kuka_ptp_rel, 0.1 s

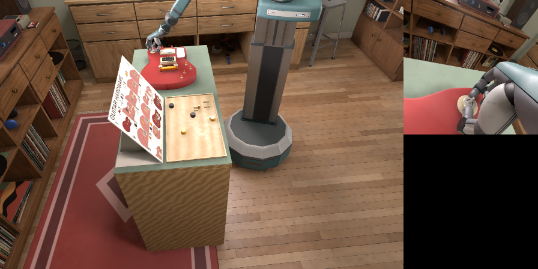R joints 83 78 65 -3 24, 176 -705 904, 26 -6 -96, -21 -98 0, 7, tips 17 31 107, 18 61 109, 7 44 64. Torso joints 844. Base. Camera 1562 -25 1728, -67 -19 -72, -25 97 -2

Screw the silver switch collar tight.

PTP_REL {A1 0.05, A2 0.05, A3 1.31, A4 -3.00, A5 4.87}
GRIP(0.0)
